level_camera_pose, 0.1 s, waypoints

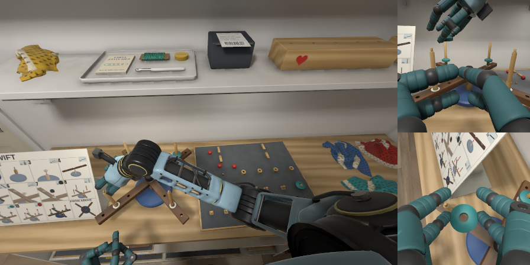R -287 478 263, -71 69 15, 19 -1 98, 30, tips 19 -23 131, 19 23 131, -19 25 131, -19 -25 131. L -232 532 110, 2 -16 99, 100 -1 -3, 0, tips 1 0 133, 19 -13 105, -19 -13 106, -19 13 105. Base. Head -24 46. Camera 725, 0 72 70, 100 0 0
R428620316429569515519499598030t500500500i500500500m500500500r500500500 L442633277502484599600499497000t500500500i500500500m500500500r500500500 B500500500 E500500

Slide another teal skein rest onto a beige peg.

R421620309428568511515499599031m500481494r500519494 L442633277502485599600500498001 B501500500
